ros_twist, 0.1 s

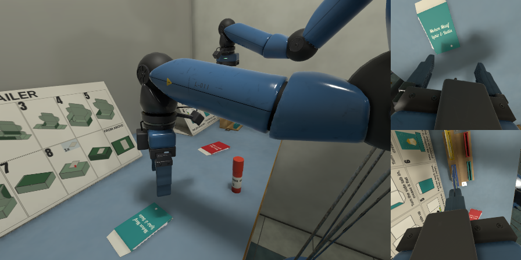R 626 -288 236, 3 -16 -99, -97 -23 0, 0. L 422 277 80, 4 5 -100, 88 -47 1, 85. Base. Camera 126 468 321, 65 -68 -35, -73 -69 -2

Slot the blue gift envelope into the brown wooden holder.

right_twist: {linear: {x: 0.000, y: 0.000, z: 0.000}, angular: {x: 0.00, y: 0.00, z: 0.00}}
right_gripper: {position: 0.000}
left_twist: {linear: {x: -0.041, y: 0.147, z: -0.043}, angular: {x: -0.15, y: 0.07, z: 1.19}}
left_gripper: {position: 0.085}
cmd_vel: {linear: {x: 0.000, y: 0.000}, angular: {z: 0.00}}
